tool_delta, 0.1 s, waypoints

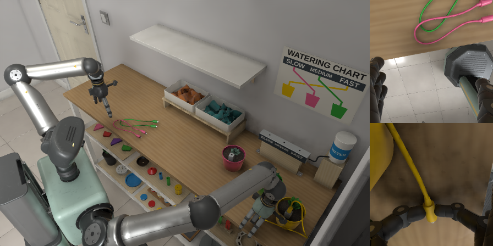R 271 1100 610, -10 99 10, -71 0 -70, 9, tips 0 -16 128, 23 88 140, 0 11 130, -23 86 141. L -446 939 1158, 0 100 0, 53 0 -85, 126, tips 0 76 145, 23 -74 147, 0 -74 147, -23 -74 147. Base. Camera 1107, -2 68 74, 100 3 0

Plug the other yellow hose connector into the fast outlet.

R488503450499500500491t500509495i500495502m500486492r500492504 L500500500500500500500 B500500500
